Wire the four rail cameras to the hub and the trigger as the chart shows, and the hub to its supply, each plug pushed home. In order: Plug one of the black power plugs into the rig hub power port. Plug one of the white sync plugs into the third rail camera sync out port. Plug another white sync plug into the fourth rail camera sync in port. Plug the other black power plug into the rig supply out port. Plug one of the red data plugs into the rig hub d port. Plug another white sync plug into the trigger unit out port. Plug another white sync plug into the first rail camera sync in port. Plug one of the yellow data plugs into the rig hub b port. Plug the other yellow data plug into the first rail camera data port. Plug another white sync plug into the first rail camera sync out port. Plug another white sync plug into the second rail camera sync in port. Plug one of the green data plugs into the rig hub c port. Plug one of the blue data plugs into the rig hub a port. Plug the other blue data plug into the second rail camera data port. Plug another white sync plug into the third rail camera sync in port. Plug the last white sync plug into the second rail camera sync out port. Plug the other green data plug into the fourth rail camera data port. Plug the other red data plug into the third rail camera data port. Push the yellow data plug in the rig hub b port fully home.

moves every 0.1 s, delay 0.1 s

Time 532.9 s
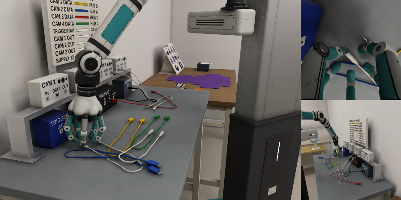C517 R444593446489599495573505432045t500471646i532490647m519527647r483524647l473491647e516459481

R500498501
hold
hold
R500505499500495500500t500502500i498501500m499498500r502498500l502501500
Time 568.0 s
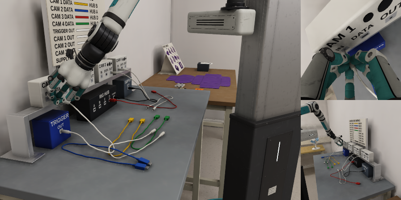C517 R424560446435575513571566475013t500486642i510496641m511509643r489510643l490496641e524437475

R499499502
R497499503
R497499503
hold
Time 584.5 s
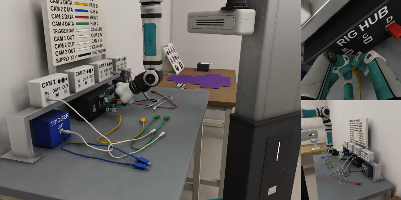C517 R451588519420554525552584484013t500491642i509498641m513509643r484510644l493499640e509452505

hold
hold
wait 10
R499500501
R498500501
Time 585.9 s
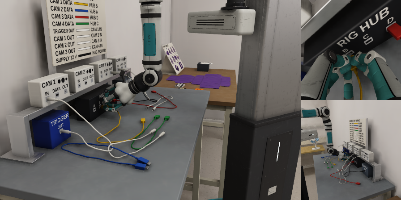C517 R450588519420554525552584484013t500491642i509498641m513509643r484510644l493499640e509452505

R497500501
R496500501
R495500502
R494500502i489502493m489490491r514491491
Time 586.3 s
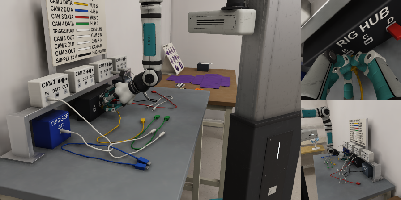C517 R450588519420554525552584484013t500491642i509499641m513510643r484510643l493499640e509453505

R494498501t500503498i494501496m491493494r512494494l504500498
R495497501t500494502i503498502m496500500r507500500l495497504
R496496501499500500500t500486504i513494505m502508503r501508503l485493506
R500498500499500499500t500490504i511496505m500506503r503506503l488495506
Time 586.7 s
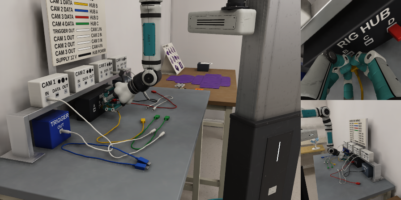C517 R449587519420554525552584484015t500489643i509498642m514510643r484510644l492499641e509452505

R504499499499500497500t500491502i511496503m501509502r500508502l489496503
R506500498499499495500t500492500i509497501m501510501r499510501l491497501
R507501498498499493500t500492500i508497500m502511500r499511500l492497500
R507503498497499492500m501509501r499509500l494498501
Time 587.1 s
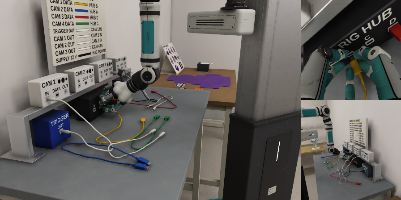C517 R450587519422558524556581483034t500476646i522493646m516520647r484520647l478493646e509450506

R506503498497500493500i503499501m501504500r499503500
R504501499498500494500m500498500r499498500
R503500499
Rr500497500
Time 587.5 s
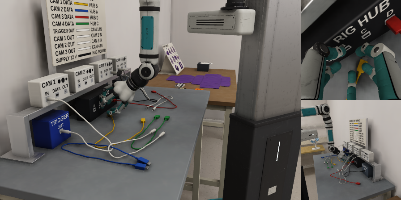C517 R452589518428567521564575481046t500471646i528491647m518527647r483527647l473491647e509446507

Rm500498500
Rm500499500
R503497500500500499500t500498500i502500500m501501500r499501500l498499500
R514489496499500496500t500495500i505499500m503504500r497504500l495498500
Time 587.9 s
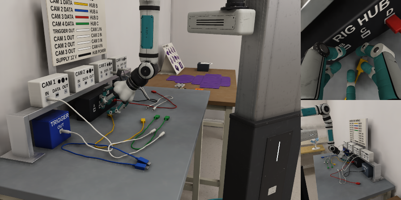C517 R452589518429567521565574481043t500471646i528491647m517524647r483524647l473491647e510446507

R527479491498500493500t500494500i506498500m504505500r496505500l494498500
R540468488497500490500
R547462488496500488500
R544464488496500488500
